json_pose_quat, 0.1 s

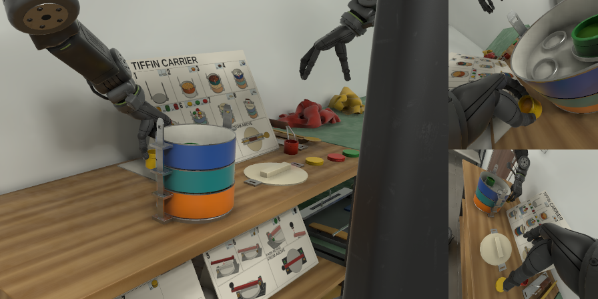R 517 -155 242, 0 0 -100, 28 96 0, 81, tips 13 -10 103, 18 89 104, 3 89 105, -11 90 102, -24 88 86. L 469 246 93, 0 0 -100, -43 90 0, 32, tips 13 -15 105, 20 -60 105, 6 -61 105, -9 -36 47, -18 -35 43. Base. Camera -537 379 414, 92 -26 -29, -26 -96 3
{"right": {"position": [0.517, -0.155, 0.242], "rotation": [0.001, 0.143, 0.990, -0.001], "gripper": 0.081, "thumb": [0.013, -0.010, 0.103], "index": [0.018, 0.089, 0.104], "middle": [0.003, 0.089, 0.105], "ring": [-0.011, 0.090, 0.102], "little": [-0.024, 0.088, 0.086]}, "left": {"position": [0.469, 0.246, 0.093], "rotation": [0.001, -0.221, 0.975, 0.000], "gripper": 0.032, "thumb": [0.013, -0.015, 0.105], "index": [0.020, -0.060, 0.105], "middle": [0.006, -0.061, 0.105], "ring": [-0.009, -0.036, 0.047], "little": [-0.018, -0.035, 0.043]}, "base": [0.000, 0.000, 0.000]}

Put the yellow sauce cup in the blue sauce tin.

{"right": {"position": [0.516, -0.155, 0.242]}, "left": {"position": [0.468, 0.246, 0.126], "rotation": [0.002, -0.221, 0.975, 0.001], "gripper": 0.018, "thumb": [0.014, -0.034, 0.100], "index": [0.019, -0.051, 0.103], "middle": [0.005, -0.051, 0.102], "ring": [-0.009, -0.035, 0.047], "little": [-0.018, -0.035, 0.044]}}
